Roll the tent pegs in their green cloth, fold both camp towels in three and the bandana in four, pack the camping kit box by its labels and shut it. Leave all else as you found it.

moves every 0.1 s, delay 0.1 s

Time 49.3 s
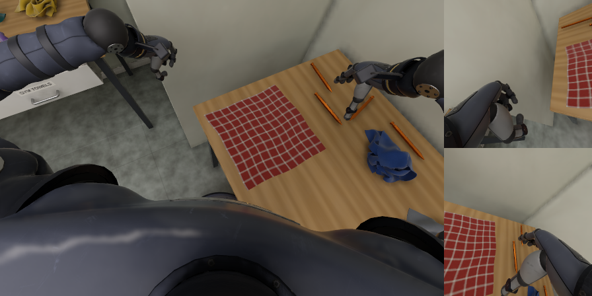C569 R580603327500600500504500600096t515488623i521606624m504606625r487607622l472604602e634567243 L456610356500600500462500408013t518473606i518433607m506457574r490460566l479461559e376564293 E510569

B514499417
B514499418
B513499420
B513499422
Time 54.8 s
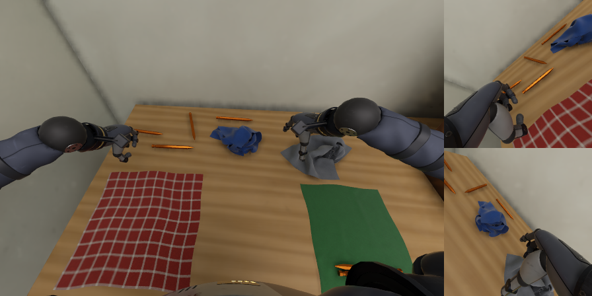C552 R554609340500600500478500598072t515488623i515606624m506543575r490540566l479539560e627573273 L426617336500600500487500401013t518473606i518433607m506457574r490460566l479461559e365569255 E495552

R500515500e500518501 L500515500e500517500
R500510500e500515501 L500510500e499515500
hold
hold
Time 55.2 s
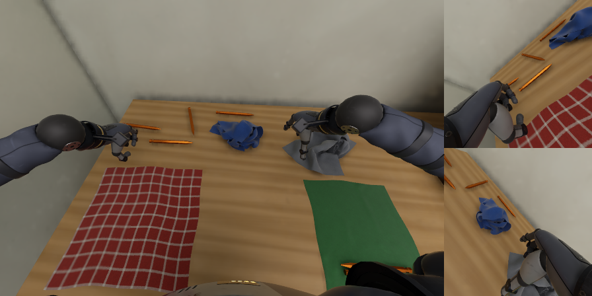C552 R554607340500600500478500598072t515488623i515606624m506543575r490540566l479539560e627573274 L426615336500600500487500401013t518473606i518433607m506457574r490460566l479461559e365569255 E495552

R500500499
hold
hold
R490502516500503500500t500506502i500494502 L497502512t500501500i500499500
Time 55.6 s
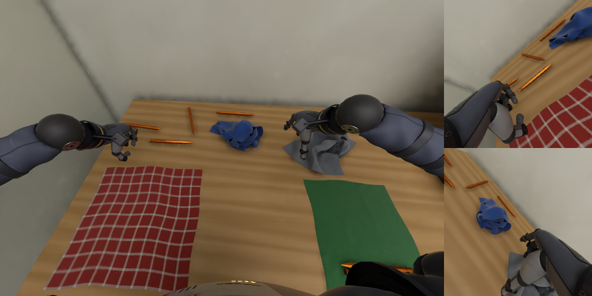C552 R554608340500600500478500598072t515488623i515606624m506543575r490540566l479539560e627573274 L426615336500600500487500401013t518473606i518433607m506457574r490460566l479461559e365569255 E495552

R480503533500505500500t500512502i500489502 L493502523
R475503541500506500500t500511501i500488501 L492503529500501500500
R476503540500506500500t500510499i500489497 L491503529
R477502538500506500500t500508495i500490491 L492502527500501500500
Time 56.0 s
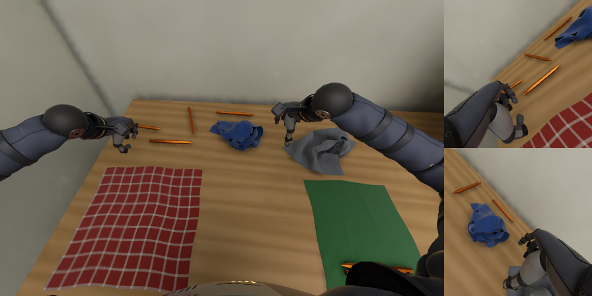C552 R544609356500600499487501599051t515501625i515591625m506543575r490540566l479539560e614582289 L423617347500600500486500401014t518474606i518432607m506457574r490460566l479461559e368571260 E495552

R477502537501506500500t500510489i501487483 L493501526
R476502538501506500500t501512484i501490486 L493502527
R476503539501506500500t501510487i501491492 L492503528501501500500
R477502539501506500500t501512492i501491498e466498526 L492502528
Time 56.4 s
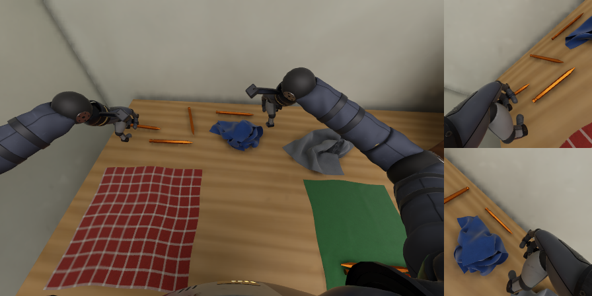C552 R534610373500600499495501600029t517516609i517576608m506543575r490540566l479539560e598585303 L420618359500600500485500401014t518474606i518432607m506457574r490460566l479461559e371573268 E495552

R477502538501506500500t500510497i500494499 L493502527e509500517
R477502538501506500500t500504499i500495500 L493502527500501500500
R477502538501506500500 L492502527
R477502539501506500500t500499500 L492502527
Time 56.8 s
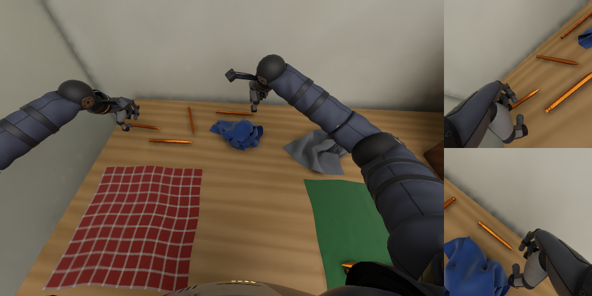C552 R523610389500600499505501600018t517523606i517568608m506543575r490540566l479539560e581582313 L416618371500600499483500401014t518474606i518432607m506457574r490460566l479461559e376573276 E495552

R478504537501506500500t500501500 L493503526
R484512526t500503500 L495507519
R491520514t500502499i500496498m500500499 L496512512501501500500
R495524509t500502500i500500499 L497515509
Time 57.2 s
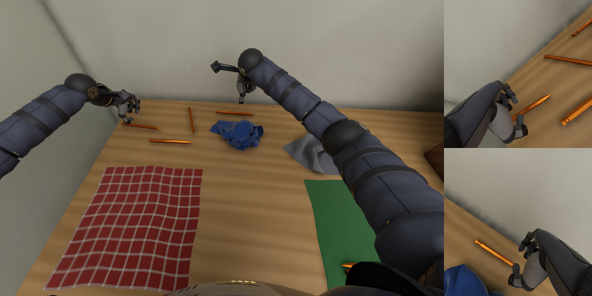C552 R516615401500600499510501600015t517525606i517567608m506543574r490540566l479539560e568581317 L414621380501600500483500402014t518474606i518432607m506457574r490460566l479461559e381574281 E495552

R495524509i500501500 L497515509
R495524509m500500501 L497516509
R495524509t501500500 L497516509500501500500
R494524508 L497516509
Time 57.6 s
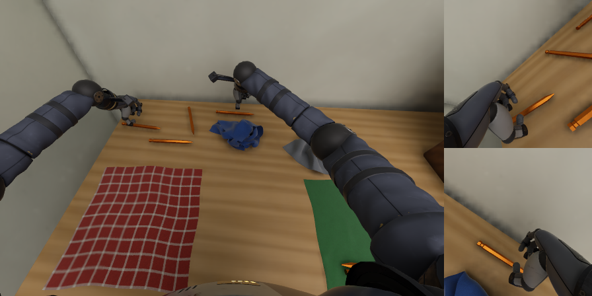C552 R514626405500600500510500600014t517526606i517568608m506543574r490540566l479539560e562583317 L412628384501600500482500402014t518474606i518432607m506457574r490460566l479461559e384577284 E495552

R495522507500501500500 L497514508
R497514505 L498508505
hold
hold
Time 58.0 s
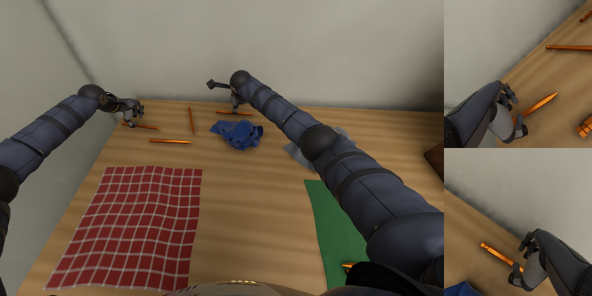C552 R512632407500600499510501599014t517526606i517568608m506543575r490540566l479539560e557584317 L412632387501600500481500402014t518474606i518432607m506457574r490460566l479461559e387579286 E495552

hold
L500500500
hold
R500504498e503499500 L499504498
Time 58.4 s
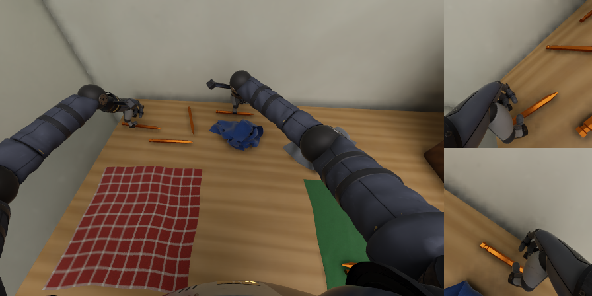C552 R512632407500600500511500599014t517526606i517568608m506543575r490540566l479539560e557584317 L411632387501600500482500402014t518474606i518432607m506457574r490460566l479461559e387579286 E495552

R499511495 L499510495
R499512495 L499513495
R499509497 L500510497
R500505500 L500506500
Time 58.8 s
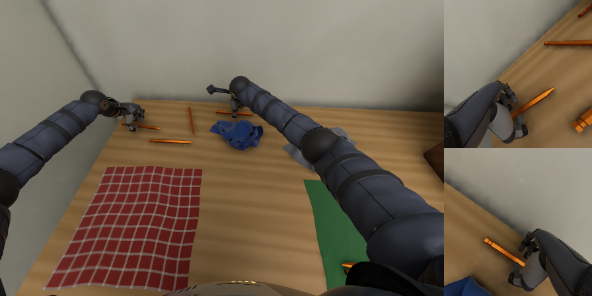C552 R512637406500600500511500599014t517526606i517568608m506543575r490540566l479539560e558586316 L411637385500600500482500402014t518474606i518432607m506457574r490460566l479461559e386581284 E495552

R500505500 L500505500
R500505500 L500505500
R500505500 L500505500
R500504500 L500504500
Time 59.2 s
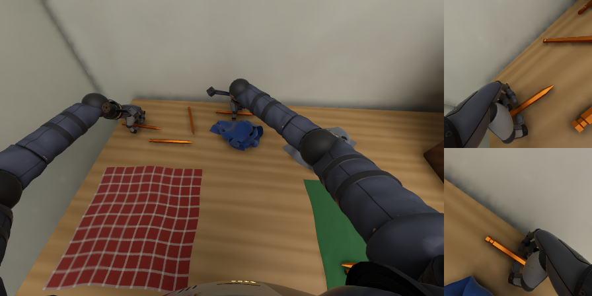C552 R512639406500600500511500599014t517526606i517568608m506543575r490540566l479539560e557587316 L411639385501600500481500402014t518474606i518432607m506457574r490460566l479461559e387582285 E495552

hold
R500502499
Lt499500500i499500501
hold
Rt500505500i500496501 Lt500495500i500504501
Li500505500
Ri500496500 Li501505500
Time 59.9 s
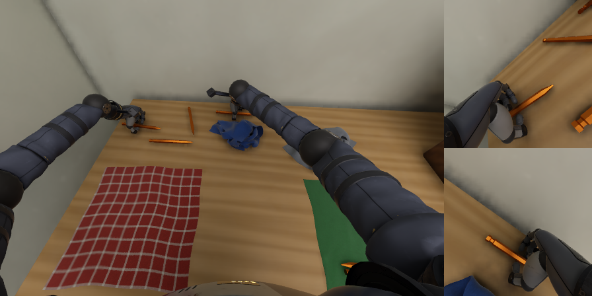C552 R512639406500600500511500599011t517529606i517566607m506543575r490540566l479539560e557587316 L411639386501600500481500402011t517472606i517434608m506457574r490460566l479461559e387582285 E495552

R500502500i501495500 Lt500498500i500505500
Rt500501500 Li500504500
Rt500502500i500496501 Lt500498500i500504500
Rt500503500i500496501 Lt500497500i500504500
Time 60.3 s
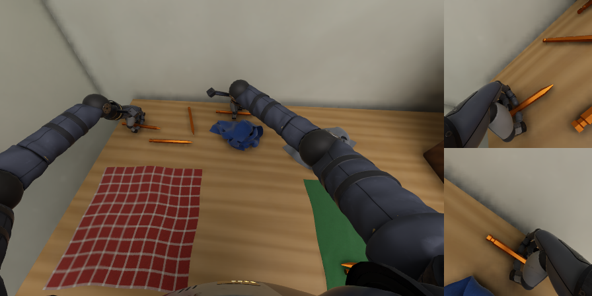C552 R512639406500600500511500599006t517532606i518561607m506543575r490540566l479539560e557587316 L411639385501600500482500402005t517468606i518440607m506457574r490460566l479461559e387582285 E495552

Rt500503500i500496501 Lt500497500i500504500
Rt500499500i500499500 Lt500500499i500501500
Rt500501499i500498499m500500499r500500499l500500499 Lt501498498i501502498m500500498r500500498l500500499
Rt501503498i501497498m500500497r500500497l500500497 Li501503498m500500497r500500497l500500497
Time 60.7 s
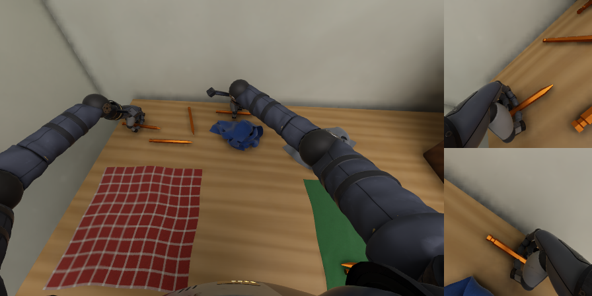C552 R512639406500600500511500599004t517532607i518559608m506543575r490540566l479539560e557587316 L411639385501600500482500402003t517467606i518441608m506457574r490460566l479461559e387582285 E495552

R500500499 L500499499t500496499m500500497
R500496499t500503499i500496499m500500497r500500497l501500497 L500495499t500497499m500500497r500500497l501500498
R500492500t500503499i500496499m500500497r500500497 L500492500i500503499m500500497r500500497l501499498
R501490500m500500497r500500497l500500498 L500489501m500500497l500499498
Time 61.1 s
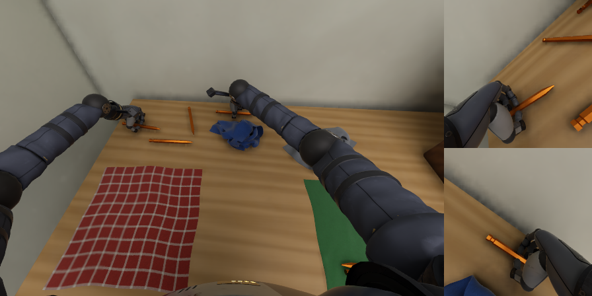C552 R512638406500600500511500599002t518533606i518558607m506543571r490540562l479539556e558586316 L411638385500600500482500402002t518466606i519441607m506457570r490460562l479461556e387581284 E495552

R501490500t500504499m500500497r500500497l500500498 L500489500i500504499m500500497r500500497l500500498
R500490500m500500497l500501498 L501490500m500500497l500500498
R501485499500499500500 L503487498
R503477497t501504498i501496499m500500497r499501499l500501499 L508479494500502500500t500496499m500499498r500499499l500499499
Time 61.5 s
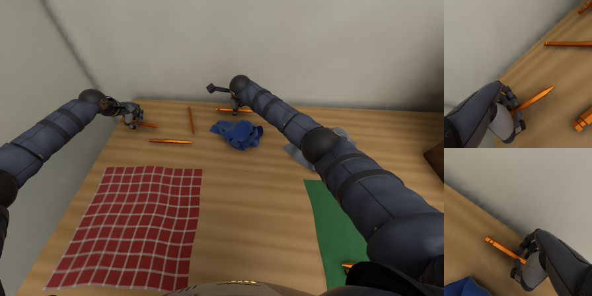C552 R512634405500600500510500599002t517534607i518558608m507543567r491540559l479540554e559585317 L411634385500600500481500402001t518466606i518442607m506457566r490460559l479460553e385579284 E495552

R505470495500499500500 L512474491e491488496
R506469494500498500500 L513473489500502500500
R505470494500498500500m500501499r500501499l500501499 L512473489500503500500i501504499r499499499
R505470495500498500500 L512474490499503500500
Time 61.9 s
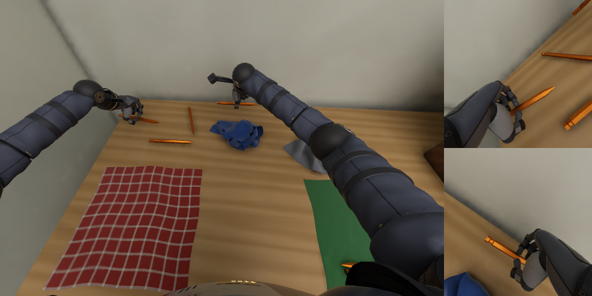C552 R514621404500600500508500600001t518534606i519557608m507543565r490541558l478541553e565582317 L416623381500600501478501402001t517466606i518442607m506456564r490459558l478459553e382575282 E495552

R508476487500497500500e520493499 L514479488499502500500
R513487473499496500500 L517488483500503500500
R517495463499496500500 L520495479500503500500
R517497459500495500500 L521497479500503500500
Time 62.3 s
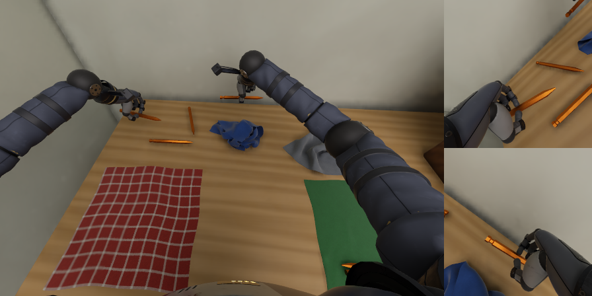C552 R518613395500600500503500600002t518534606i519557608m507544564r490541558l478541552e577582314 L423616375500600500474500403001t517466606i519443608m506456564r490458558l478459552e379573280 E495552

R517497459500495500500 L519497479500504500500
R517498460499495500500 L519497479499504500500
R516498460499495500500e534502481 L520496479499503500500
R517497460499495500500 L520496480500503500500
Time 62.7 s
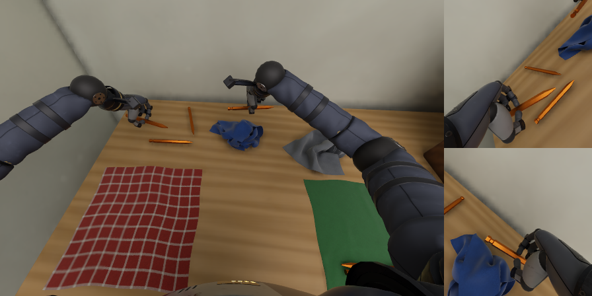C552 R526611378500600501496499600001t518534606i519557608m507544564r490541558l478541552e593585306 L432614366500600500469500405001t517466606i519443608m506456564r490458558l478459552e377573277 E495552

R517498459498495500500 L520497479500503500500
R516497459499495500500 L520497479500503499500
R516497459499495500500 L519497479499504499500
R517497460499495500500 L519497479499504500500e499497500
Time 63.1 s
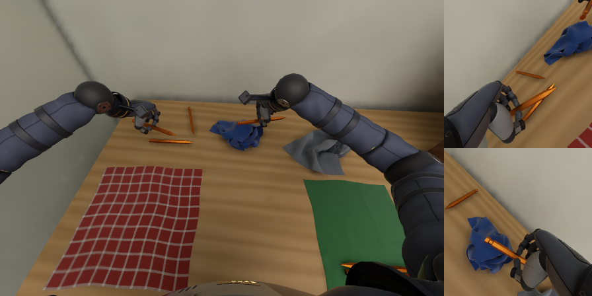C552 R533610360500600501488499599002t518534606i519557608m507544564r490541558l478541552e606585296 L440613356500600500465501406001t517466606i519443608m506456564r490458558l478459552e376574275 E495552

R517498460499495500500 L520496480500503500500
R517498460499495501500i500495497r500501500 L520496480500503500500
R513498469499496500500 L515498484
R506498485 L507499492
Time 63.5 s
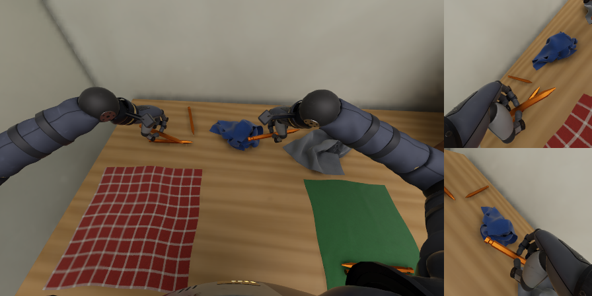C552 R540609343500600501481499598002t518534606i518557608m507544564r490542557l478541552e617582285 L449611348500600500461500408001t517466606i519443608m506456564r490458558l478459552e376573276 E495552

L501500499499501500500
hold
L500500500
hold
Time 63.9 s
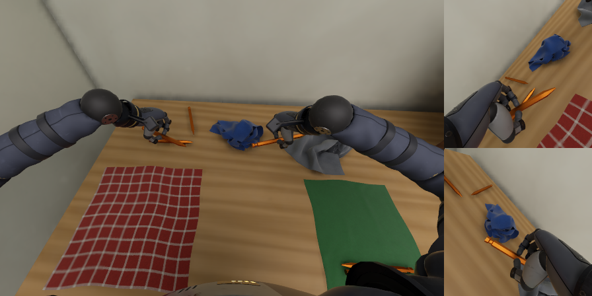C552 R541609341500600500480500598002t518534606i518557608m507544564r490542558l478541552e618581285 L450611347500600499460499408001t517466606i519443608m506456564r490458558l478459552e376573276 E495552

hold
L500499499
L500499499
hold
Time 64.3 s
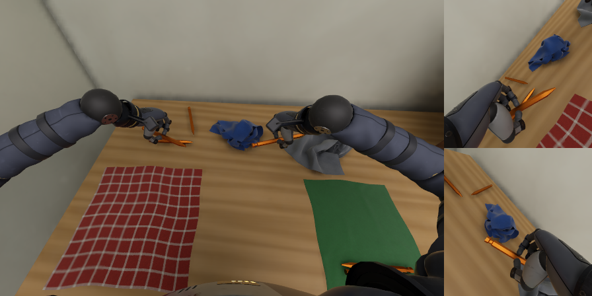C552 R541608341500600500480500598002t518534606i518557608m507544564r490542558l478541552e618581285 L450611346500600499460499408001t517466606i519443608m506456564r490458558l478459552e376573276 E495552

hold
B500500498
B500500492
Lt502497499i501504497r500499499 B500500482
B500500471
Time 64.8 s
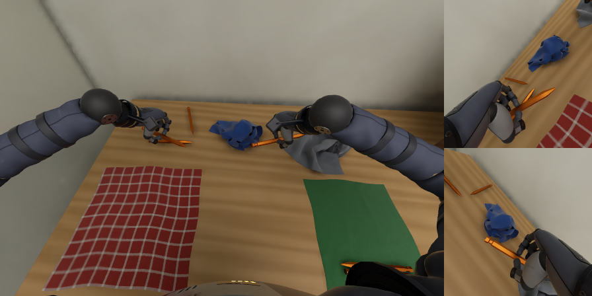C552 R541608341501600500480500598002t518534606i518557608m507544564r490542558l478541552e619581284 L450611346500600499460499408001t517466606i519443608m506456564r490458558l478459552e377573277 E495552

L502500500 B500500462
R502500499 B500500454
L501500500 B500500446
B500500438
